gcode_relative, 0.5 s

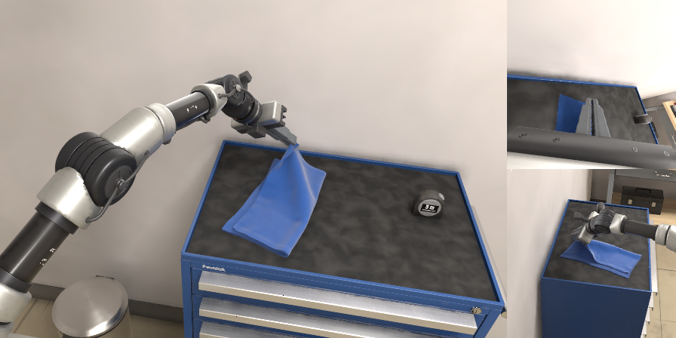R 457 730 1071, 57 48 -66, 82 -30 48, 3. Camera 473 -273 1721, -8 79 -60, 99 15 6

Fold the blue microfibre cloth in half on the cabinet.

G91 G1 X-14.8 Y11.9 Z-51.0 A-0.7 B-1.3 C0.9 S0.7
